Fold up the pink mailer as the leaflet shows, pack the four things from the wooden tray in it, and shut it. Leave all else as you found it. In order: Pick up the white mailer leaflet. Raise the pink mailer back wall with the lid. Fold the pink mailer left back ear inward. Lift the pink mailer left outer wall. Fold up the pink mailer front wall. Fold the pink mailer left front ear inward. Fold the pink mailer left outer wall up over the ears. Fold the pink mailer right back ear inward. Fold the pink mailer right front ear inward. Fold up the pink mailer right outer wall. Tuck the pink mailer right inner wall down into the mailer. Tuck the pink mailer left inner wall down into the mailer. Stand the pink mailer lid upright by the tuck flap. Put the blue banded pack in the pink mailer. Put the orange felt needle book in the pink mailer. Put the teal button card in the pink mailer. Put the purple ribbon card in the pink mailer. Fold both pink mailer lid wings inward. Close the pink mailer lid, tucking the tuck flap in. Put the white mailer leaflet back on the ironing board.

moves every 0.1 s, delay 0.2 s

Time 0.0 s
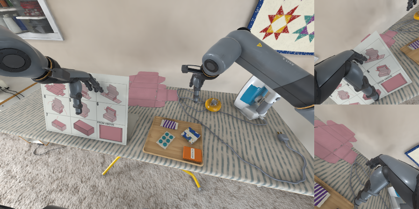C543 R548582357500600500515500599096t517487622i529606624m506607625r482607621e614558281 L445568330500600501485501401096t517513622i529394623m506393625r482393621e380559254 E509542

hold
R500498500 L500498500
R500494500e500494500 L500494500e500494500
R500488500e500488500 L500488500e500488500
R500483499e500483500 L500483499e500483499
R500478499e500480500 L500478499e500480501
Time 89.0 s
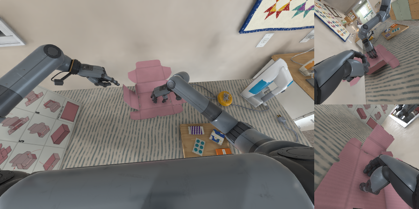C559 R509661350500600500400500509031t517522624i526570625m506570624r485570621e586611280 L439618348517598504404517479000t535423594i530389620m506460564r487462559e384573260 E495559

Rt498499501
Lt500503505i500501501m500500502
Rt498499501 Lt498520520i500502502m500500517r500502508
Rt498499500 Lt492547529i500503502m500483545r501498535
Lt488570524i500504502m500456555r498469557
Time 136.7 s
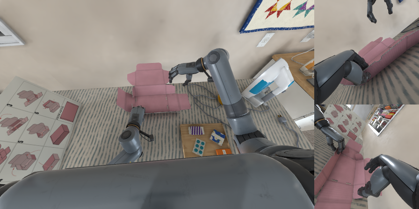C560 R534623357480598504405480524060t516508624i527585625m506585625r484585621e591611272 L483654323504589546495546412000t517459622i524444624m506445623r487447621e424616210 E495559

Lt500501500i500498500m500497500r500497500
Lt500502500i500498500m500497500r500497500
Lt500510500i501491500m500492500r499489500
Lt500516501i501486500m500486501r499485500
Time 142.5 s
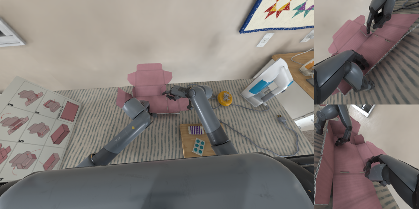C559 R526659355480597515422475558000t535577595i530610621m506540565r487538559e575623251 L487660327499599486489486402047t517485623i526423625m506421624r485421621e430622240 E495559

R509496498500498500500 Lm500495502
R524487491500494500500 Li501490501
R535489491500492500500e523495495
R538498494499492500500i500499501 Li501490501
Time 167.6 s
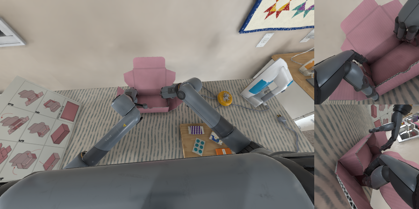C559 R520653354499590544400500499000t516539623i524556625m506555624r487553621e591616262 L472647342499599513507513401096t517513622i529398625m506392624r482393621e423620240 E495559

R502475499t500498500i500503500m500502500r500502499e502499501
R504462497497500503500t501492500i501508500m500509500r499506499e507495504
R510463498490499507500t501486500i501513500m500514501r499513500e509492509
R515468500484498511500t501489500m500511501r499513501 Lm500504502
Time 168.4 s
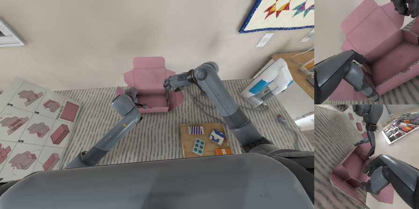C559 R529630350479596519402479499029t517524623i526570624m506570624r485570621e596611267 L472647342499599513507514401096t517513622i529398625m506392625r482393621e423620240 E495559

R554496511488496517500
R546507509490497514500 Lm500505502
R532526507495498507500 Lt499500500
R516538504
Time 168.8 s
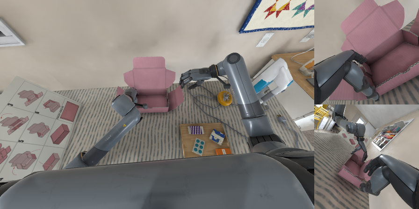C559 R550628353457590502410457499035t517521623i526572624m506572624r485573621e600607270 L472647342499599514507514401096t518513622i529398625m506392625r482393621e423620240 E495559

R500537502
R488526502t500499500i500501500m500502500r500501500 Lm500505501
R480511502500500501500 Lt500499500
R476499502500500502500t500498500i500502500m500503500r500502500
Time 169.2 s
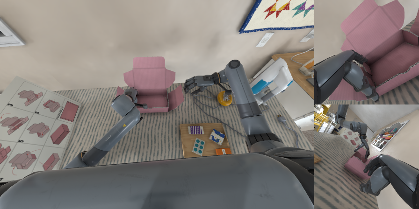C559 R552642353455589500411455499035t517521623i526573624m506573624r485573621e597609270 L472647342499599514507514401096t517514622i529398625m506392625r482393621e423620240 E495559

R475492501499500504500 Lt500498501
R475491501499500506500 Lm500506502
R475492501500500506500
R474495501500500505500t500497500i500503500m500503500r500503500
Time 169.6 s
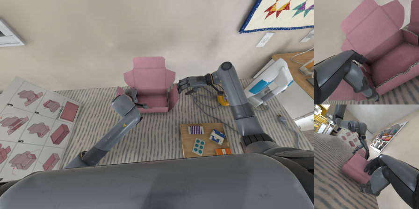C559 R541639353450586500414450499039t517519623i526575624m506575624r485575621e594611270 L472647342499599513507513401096t517513622i529398625m506392624r482393621e423620240 E495559

R474497501500500505500t500497501 Lt500499500
R473500501500501505500t500497501m500504501 Lm500507502
R473504501500500504500r500501500 Lm500507503
R474508501t500497500i500503500m500504500r500503500
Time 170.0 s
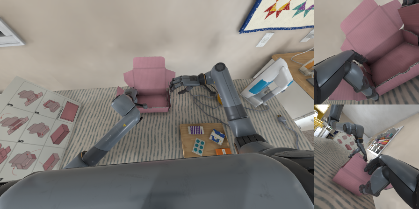C559 R530637352443582500418443500045t517516624i526577624m506578624r485577621e589614270 L472647342499599513507513401096t517512622i529398625m506392624r482393621e423620240 E495559

R477512502t500498500m500503500 Lm500507503
R479516502500500497500m500501500
R484519502500501491500i500504501 Lm500508502
R488518500500501488500t500503500i500499501m500496500r500497500
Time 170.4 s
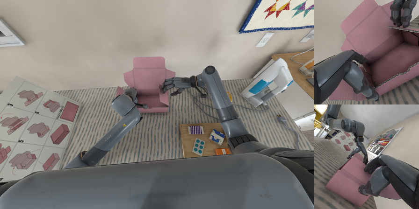C559 R520642352443582500418443499049t517514624i526578624m506581625r484580621e585615271 L472647342499599514507514401096t517512622i529398625m506392625r482393621e423620240 E495559

R493514496500500488500t500507499i500496500m500499500
R496510494499500488500t501515498i499491499m500497500r501494500
R497509495499500486500t501510499i500495499m500499500
R496508498500500484500t502504500i500498500
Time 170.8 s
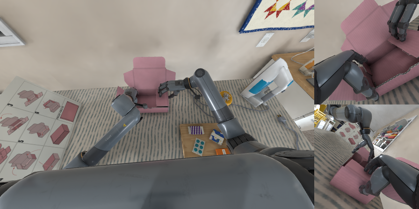C559 R517647350458591500409458500044t515518623i526577625m506579625r485577621e585615270 L472647342499599514507514401096t517513622i529398625m506392625r482393621e423620240 E495559

R495509500500500483500m500499499
R496510501499500482500 Lm500509502
R498510501499500481500t501505500i500496500m500498500r500497500
R500511502500500482500 Lt501498500
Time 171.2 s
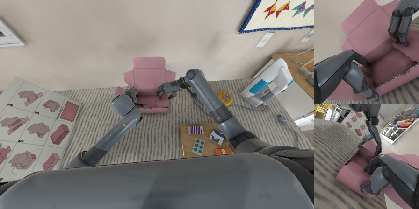C559 R517650349482598500402482500040t517520623i526575625m506578624r485574621e586613274 L472647343499599514507514401096t517513622i529398625m506392624r482393621e423620240 E495559

R502512502500500484500m500498500 Lt501497500
R504511502500499489500t500505499i500497499m500497500r500497500 Lt501496501m500510503
R505509503500497497500m500497500 Lt501496501
R505507504499495503500t500503499i500497500
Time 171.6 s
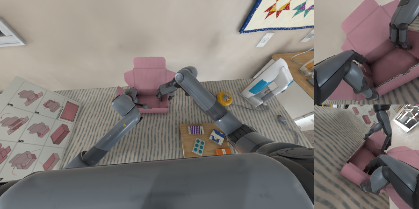C559 R518654349505600501400505499033t517524623i526572624m506575624r485570621e586611278 L472647343499599514507514401096t517511621i529398625m506392624r482393621e423620240 E495559

R505505504499494504500t500502500m500498500r500498500
R504504503500495503500t500502500i500498500 Lm500511503
Rt500502500i500497500m500498500
Rt500504500i500496500m500498500r500498500 Lm500512502
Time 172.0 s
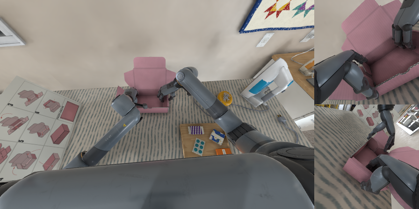C559 R520656350500600501400500491027t517528622i526571624m506572624r486568621e587611279 L472647342499599514507514401096t518509622i529398625m506392625r482393621e423620240 E495559

R500501502t500505500i500495500m500498500 L500501502500500500500t500498501
Rt500505499i500494499m500497500r500498500
Rt501506499i499493499m500496500r500497500
Rt501507498m500496499 Lt499498500m500503501
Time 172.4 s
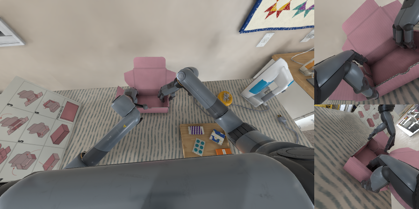C559 R520656349500600500400500491020t517532622i525568624m506570624r486566621e587611278 L472647342499599516506516401094t518510622i529398625m506400626r482393621e423620238 E495559

Rt501508498i499493499m500497500r500498500 Lm500501501
Rt501509497i499493498m500497499r500498500 Lm500500501
Rt501510497i499493498m500497499r500498500 Lm500499500
Rt501511497i499493498m500497499r500498500 L499505499497500499500m500498499
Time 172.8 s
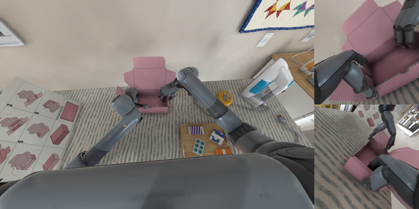C559 R520656349500600500400500491013t517535622i525563624m506565624r486563621e587611278 L472647342499599515507515401094t517509622i529398625m506399626r482393621e423620239 E495559

R498501500 L498509497494500499500m500497499
R498502500t501510497i500494498m500498500r500498500 L497512496493500499500m500497500
R498501501499499500500t501511496i500493498m500497500 Lt501501500m500499500
Rt501512496r500498500 L498512499t500504500m500500501
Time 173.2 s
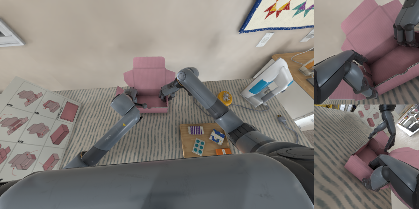C559 R520657350500600501400500491007t517538621i525560623m506562623r486561621e586611279 L472647342499599511507511401096t517508622i529398625m506393624r482393621e423620240 E495559

Rt502513496i499491498m500498500
Rt502515494i499490497m500498499 Lt500503500m500502502
Rt502516494i499489497m500497499r500498500
R498501502t502518493i499488496m500496499 L498507499
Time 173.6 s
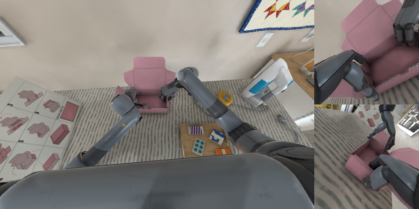C559 R520656350500600500400500490005t517539621i525560624m506560623r486559621e586610279 L472647342499599512507512401096t517513622i529398625m506392623r482393621e423620239 E495559

L498497497m500503503
Rt502520492i499487495m500496499r500498500 L502485493t500493502i500502500m500509501r500505500
Rt503521491i499486495m500495498r500496498 L510475487498501500500t500488502i499508500m500513500r501510500
Rt503522490i499485494r500495498 L522476479500503501500t500486501i499510499m500510499r501511499
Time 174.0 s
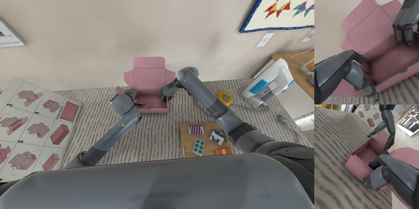C560 R520656349500600500400500490004t517539622i525560624m506559623r486558621e587610278 L472644339500600509507509401096t517512622i529399625m506395625r482394622e423620238 E495559

R501501499t503523490i499484494m500494498 L535487473503505502500i499507499m500511500r501510499
L544496469504506502500i499507499m500511500r501511500e510504494
Rt503525489i499483494 L547501468504506502500m500505500r501506500e512504494
Rt504526488i499483493m500494497 L547502468504506502500t500497498i500505500m500505500r500505500e515504495
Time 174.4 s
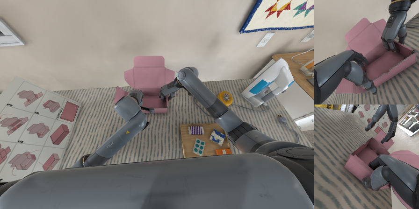C559 R520656349500600500400500490003t517539622i525560624m506559623r487557621e587610278 L486638328498599513500513401070t517496625i527410625m506410625r483409621e427621237 E495559

L545503469504506502500t499500500m500502500r500503500e516504496
L538510474503505502500t500489500i499508500m500506499r500503500e512503496
L525527485502503501500t500496500i500501500m500501500
L512536497t500490500i500504500m500502500
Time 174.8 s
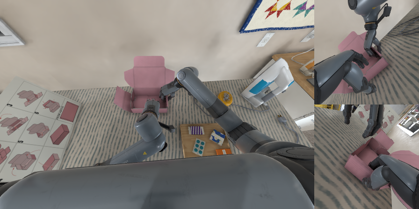C559 R520656349500600500400500490003t517540622i525560624m506559623r486557621e587610278 L505640315495598519491519402061t517494624i527417625m506415624r484414621e433623235 E495559

L503526508t500502500i500497500m500498500
L500511515i500497500
L500503515
L500500509
